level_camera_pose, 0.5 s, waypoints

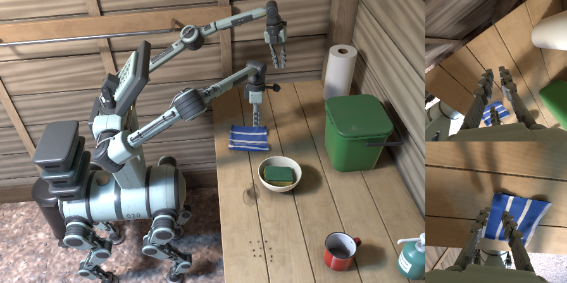R 106 1040 1260, 0 100 0, -7 0 -100, 29. L 227 928 1494, 17 98 -6, 94 -17 -30, 16. Camera 1935, -5 67 74, 100 7 0
R526760565500600500493500400029 L557732624517598494594483470016

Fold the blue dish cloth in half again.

R524760564499600500493500400030
